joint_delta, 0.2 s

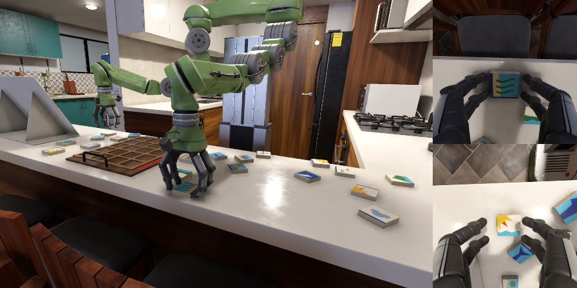R joints 52 -10 72 47 126 141 -15, 354 -540 1008, 0 0 -100, 1 100 0, 60, tips 18 -38 147, 18 38 147, -18 38 147, -18 -38 147. L joints -7 56 7 27 144 110 -119, 688 128 979, -1 0 -100, 0 -100 0, 60, tips 18 38 147, 18 -38 147, -18 -38 147, -18 38 147. Torso joints 819. Base. Camera 1131 413 1225, -87 -41 -26, -43 90 2

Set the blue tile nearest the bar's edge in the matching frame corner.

R500500500500500500500501t500500500i500500501m500500501r500500501 L500499500501501499501499t500498500i500501500m500501500r500499500 B500500500
